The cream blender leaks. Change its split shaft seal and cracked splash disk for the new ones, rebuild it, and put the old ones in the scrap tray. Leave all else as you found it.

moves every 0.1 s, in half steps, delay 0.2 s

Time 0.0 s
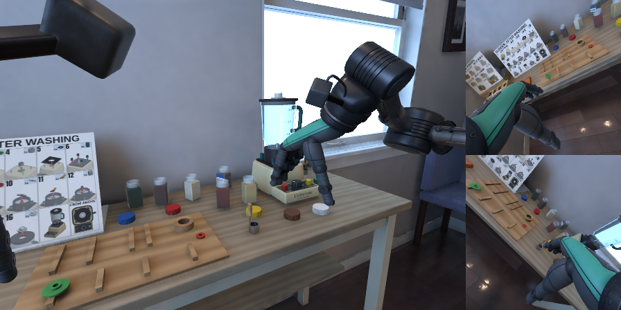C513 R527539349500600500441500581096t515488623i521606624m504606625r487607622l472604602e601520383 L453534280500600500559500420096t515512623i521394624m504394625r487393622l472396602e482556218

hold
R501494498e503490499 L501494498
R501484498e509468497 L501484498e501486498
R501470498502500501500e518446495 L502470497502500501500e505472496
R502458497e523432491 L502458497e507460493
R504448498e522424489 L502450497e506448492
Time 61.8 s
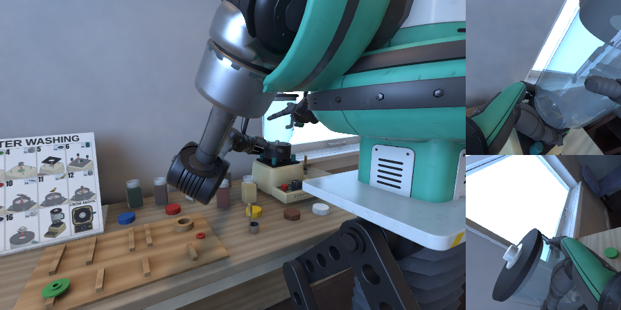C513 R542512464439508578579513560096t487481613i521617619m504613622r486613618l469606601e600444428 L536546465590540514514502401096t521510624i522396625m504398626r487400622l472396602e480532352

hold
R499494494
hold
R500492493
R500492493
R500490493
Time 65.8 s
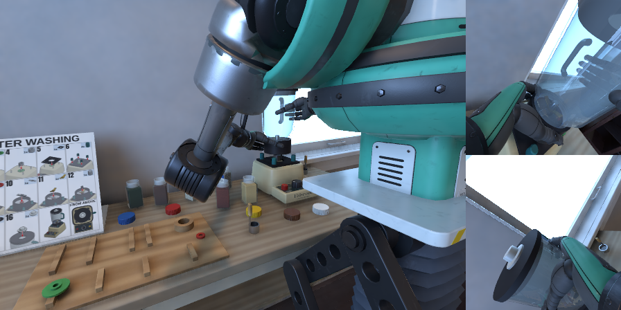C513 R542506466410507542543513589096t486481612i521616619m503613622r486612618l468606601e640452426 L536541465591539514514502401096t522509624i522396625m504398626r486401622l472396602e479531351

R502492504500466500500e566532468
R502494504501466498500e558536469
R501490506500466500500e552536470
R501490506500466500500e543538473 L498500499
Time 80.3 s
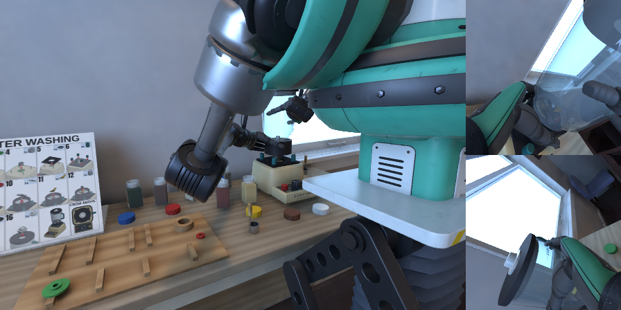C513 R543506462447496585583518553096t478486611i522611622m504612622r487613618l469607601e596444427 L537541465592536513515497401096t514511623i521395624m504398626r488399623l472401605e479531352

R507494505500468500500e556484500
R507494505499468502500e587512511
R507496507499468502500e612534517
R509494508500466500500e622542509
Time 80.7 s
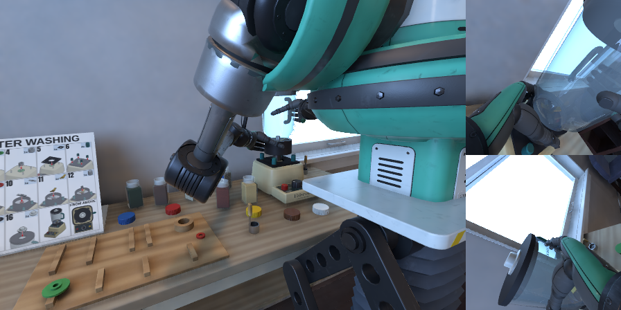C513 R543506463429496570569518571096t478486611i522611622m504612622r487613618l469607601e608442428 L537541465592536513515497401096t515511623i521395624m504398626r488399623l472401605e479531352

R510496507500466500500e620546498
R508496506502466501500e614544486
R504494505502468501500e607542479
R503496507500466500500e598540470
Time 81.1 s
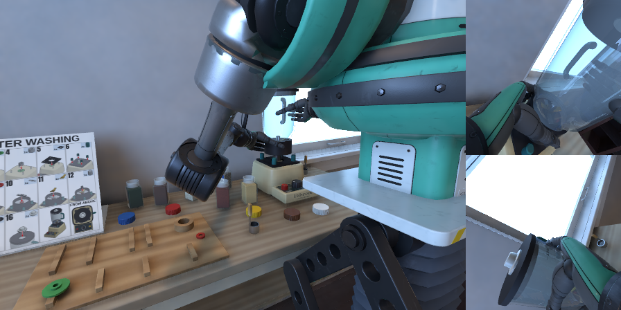C513 R544505464415495552551519584096t478486611i522611622m504612622r487613618l469607601e631451429 L538541465592537513515497401096t515511623i521395624m504398626r488399623l472401605e480530352

R504490508502466501500e584530466
R507496507500466500500e573528465
R504494508500468500500e565530465
R502490508502468501500e556528468 Lt501446500r500505501
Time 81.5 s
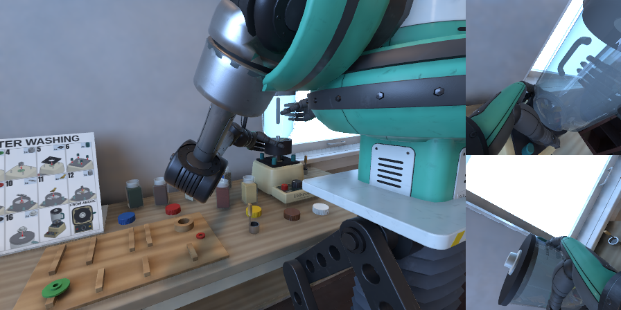C513 R544505465404495529527519594096t478486611i522611622m504612622r487613618l469607601e648458423 L537541465592537513515497401096t515511623i521395624m504398626r488399623l472401605e479531352

R500498507500466500500e548536470
R500490510500466500500e541532472 L498496499
R500498510500466500500e535534478
R500492510502468501500e524532483 Le499498502
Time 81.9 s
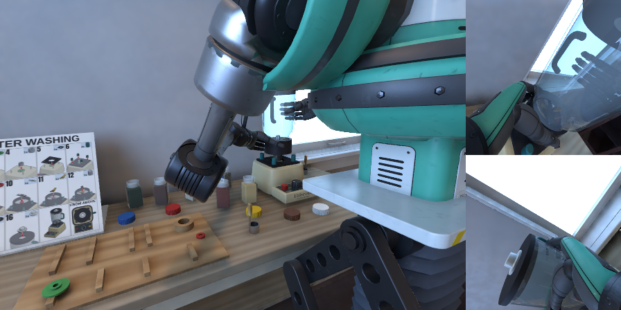C513 R544505466401495509508518598096t477486610i522611622m504612622r487613618l469607601e658464417 L537541465592536513515497401096t514511623i521395624m505398626r488399623l472401605e479531352

R500496510500468500500e515532489 Le499500502
R500490510500468500500e508526491
R499492512500468500500e499514502
R498494513500468500500e486500513
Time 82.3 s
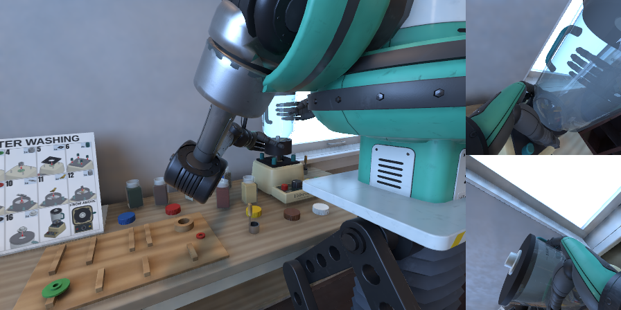C513 R544505468401495486485518597096t477486611i521611622m504612622r486613618l469607601e662470415 L537541465592536513515498401096t514511623i521395624m505398626r488399623l472401605e479531352

R496494512500468500500e476490520
R495492511501468503500e467482526
R494492508501468503500e460478530
R495494507500466500500e456478533
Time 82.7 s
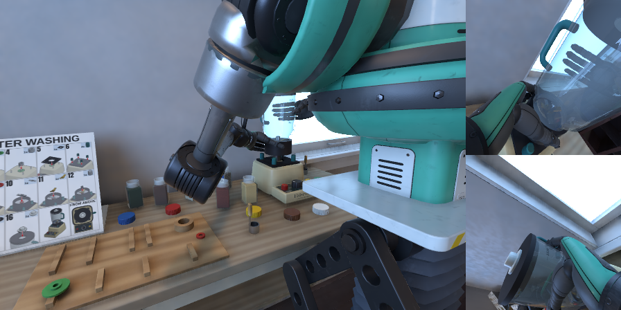C513 R544505469407495465464518592096t478486611i521611622m504612622r486612618l468606601e658469418 L537541465592537513515497401096t515511623i521395624m504398626r488399623l472401605e479531352

R495492507500466500500
R494494508500468500500
R492490509502468501500
R491494506502468501500
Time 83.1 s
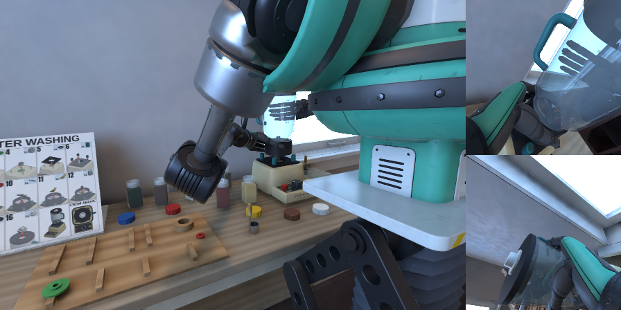C513 R543505470417494444444519581096t477487611i521611622m504612622r486613618l468606601e648466424 L537541465592537513515497401096t515511623i521395624m504398626r488399623l472401605e479531352

R492494504502472501500 Lt501447500i498534504
R493494503500478500500
R497494501500486500500
R498494499502492501500
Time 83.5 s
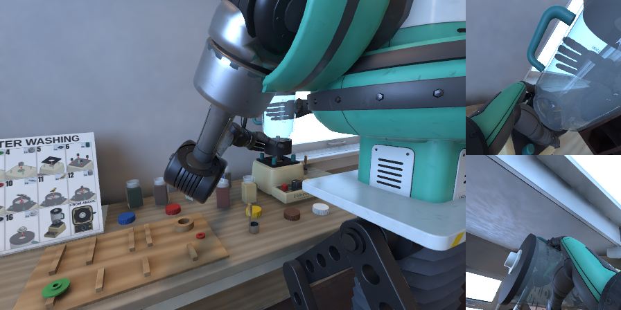C513 R542505471430494429430519569096t477487611i521611622m504612622r486613618l468606601e638465429 L537541465592537514516497401096t515510623i521397625m504398626r488399623l472401605e479531352

R501494498502496501500
hold
hold
hold
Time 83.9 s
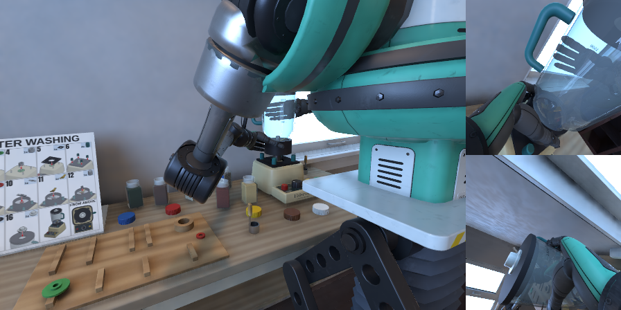C513 R542505471432495427427518566096t477487611i521611622m504612622r486613618l468606601e636466430 L537541465592537514515498401096t515510623i521397625m504398626r488399623l472401605e479531352

Li500519504m501517501r500505501l498491495
Ll496488493
Lt501449500i499520504l496490494
L501500498500500500500t501450500i498523504m500519500l496493494
Ll497494495
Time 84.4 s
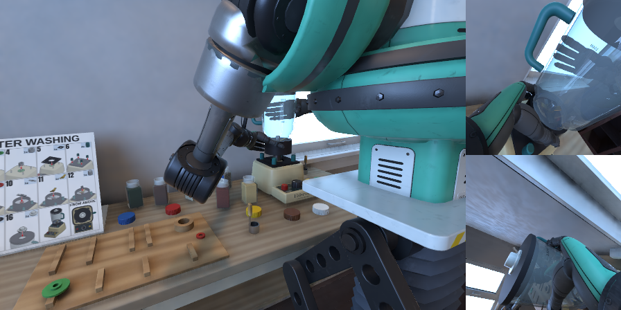C513 R542505471432495427427518566096t477487611i521611622m504612622r486613618l468606601e636466430 L537541465592537513515498401096t515509624i521394624m505396626r488398623l469390599e479531352

Li499517504r500507501l498495495
Ll498495495
L498498499l498495495
hold
hold
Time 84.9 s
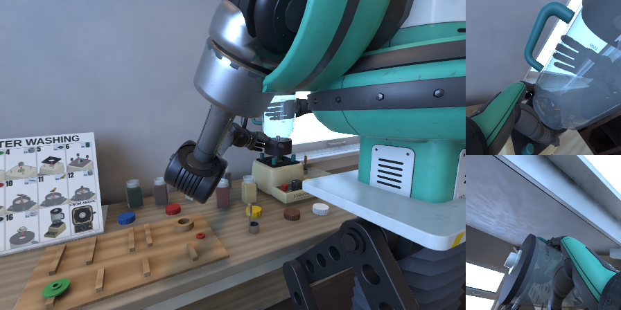C513 R542505471432495426427518566096t477487610i521611622m504612622r486613618l468606601e636466430 L538541465592537514515498401096t515508624i521394624m505396626r488397622l466386595e479531352

R499496497 L498500499
R500498500 L499502502
R499502502 L499504502
R500502500 L499504502
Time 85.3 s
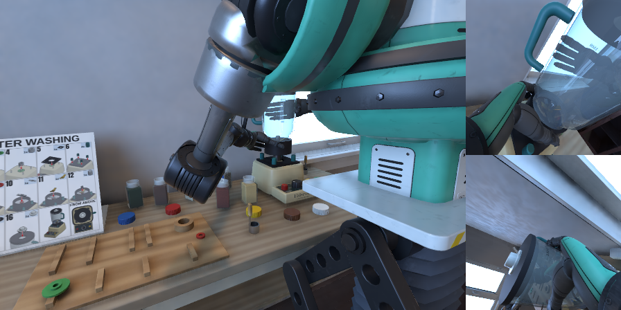C513 R542505471432495426427518566096t477487610i521611622m504612622r486613618l468606601e636466430 L537541465592537514515498401096t515508624i521394624m505396626r488397622l465383593e479531352

R499504497 L498506499
R501504498 L499504497
R501504498 L499504497
R501504498 L501504498
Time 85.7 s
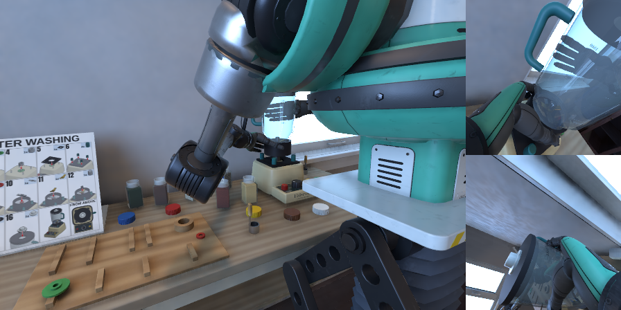C513 R542507472433495426427518566096t477487611i521611622m504612622r487613618l468606601e635467431 L537543465592537514515498401096t515508624i521393624m505396626r488397622l465383592e480531352

R499504497 L501504498
R499504497 L500504500
R498504499 L500504500
R501506498 L501506498
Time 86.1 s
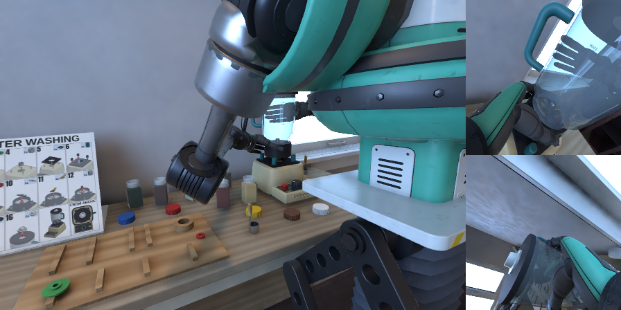C513 R542508472432495426427518566096t477487611i521611622m504612622r487613618l468606601e635468431 L537544465592537513515498401096t514508624i521393624m505396626r488397622l465383592e480531352

R501506498 L501506498
R501504498 L501504498
R499502497
hold
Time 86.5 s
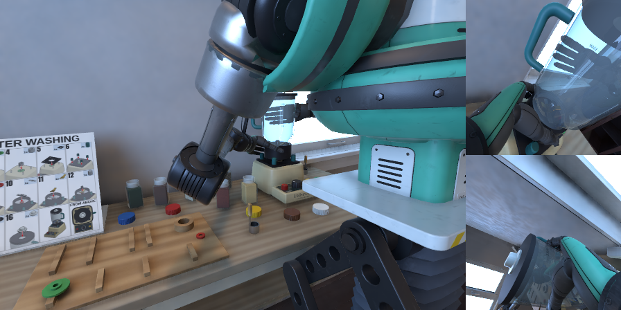C513 R542510472433495426427518566096t478487611i522611622m504612622r487612618l468606601e634469431 L537546465592537513515498401096t514508624i521393624m505396626r487397622l465382592e481532352

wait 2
R501498498 L501498498
R501500498 L500500500
R501502498
R501502498 L498502499
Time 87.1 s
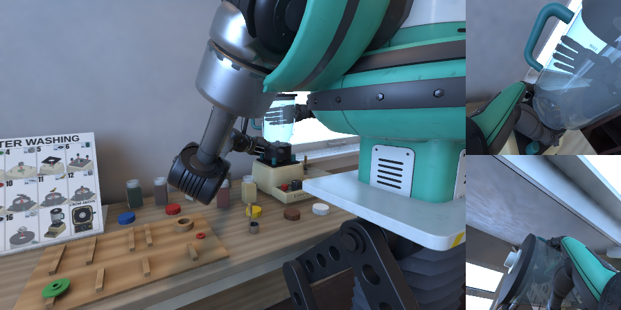C513 R542510472433495426427518566096t478487611i522611622m504612622r487612618l469606601e634469431 L537546465592537513515498401096t514508624i520393624m505396626r487397622l465382592e481532352

R499502497 L498502499
R499502497 L498504499
R499502497
R499502497 L501502498
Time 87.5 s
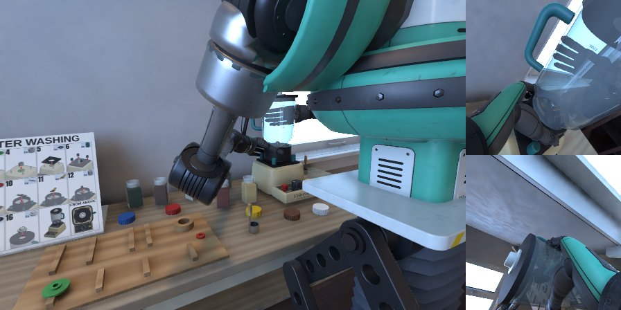C513 R542511472433495426427518566096t478487611i522611622m504612622r487612618l469606601e634469431 L537547466592537513515498401096t514508624i520393624m505396626r487397622l465382592e481532352

R499504497 L501504498
L501504498
R501502498 L499502497
R501502498 L499502497
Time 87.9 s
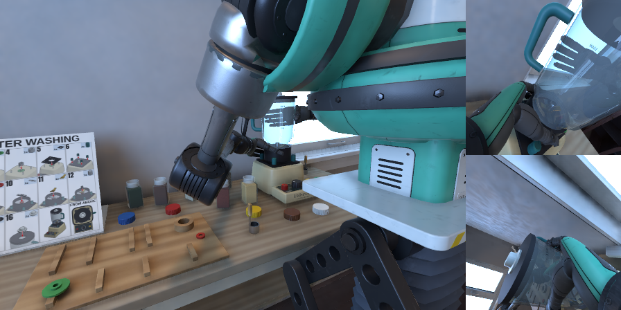C513 R542512472433495426427518566096t478487611i522611622m504612622r487612618l469606601e633470431 L537548465592537513515498401096t514508624i520393624m505396626r487397622l465382592e482532352

R499502497 L501504498
R499504497 L500504500
L500504500
R500498500500500500500 L500500500500500500500
